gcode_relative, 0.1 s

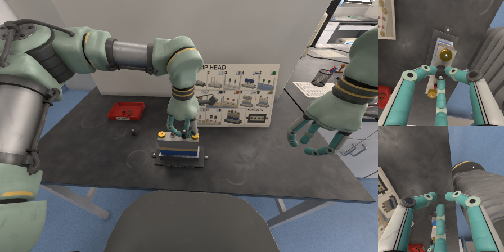R 346 -290 1039, 0 0 -100, -77 64 0, 21, tips 0 -18 147, 16 10 146, -16 9 147. L 426 36 980, 0 1 -100, -69 -73 0, 18, tips 0 17 146, 16 -8 146, -15 -7 146. Base. Head 3 45. Camera 106 2 1332, 70 4 -71, 5 -100 0

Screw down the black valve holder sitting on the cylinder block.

T1 G91 G1 X0.0 Y0.0 Z0.0 A0.0 B0.0 C0.0 S20.8
T2 G91 G1 X-0.1 Y-0.7 Z0.0 A0.0 B-0.1 C-13.1 S3.5
